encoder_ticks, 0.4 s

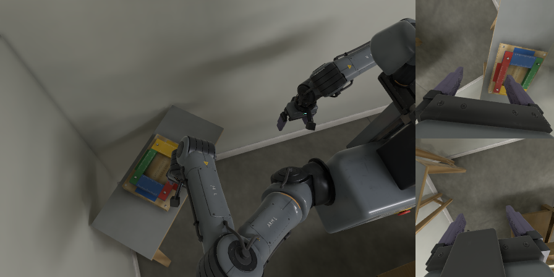R joints 110 1 -89 112 -84 19 -158, 314 64 195, 0 0 -100, 0 -100 0, 94. L joints 41 138 -47 139 -66 25 66, 181 508 203, 0 0 -100, 69 73 0, 93. Torso joints 479. Base. Camera -110 548 1132, 43 -15 -89, -28 -96 3
3296,2061,1036,3321,1095,2261,250,94,2515,3620,1509,3626,1302,2335,2800,93,479,0,0,2048

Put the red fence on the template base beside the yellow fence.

done
